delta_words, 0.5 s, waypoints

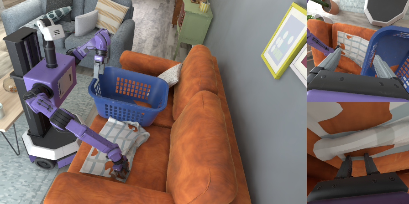R 42 1179 634, 43 89 -14, 34 -1 94, 37. L -206 736 1032, -4 95 -31, 12 31 94, 94. Camera 1202, 12 65 75, 98 -18 0

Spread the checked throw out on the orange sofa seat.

R left 1 down 6 near 4 tipnear 1 tipleft 1 close 17 L right 1 near 2 tipaway 0
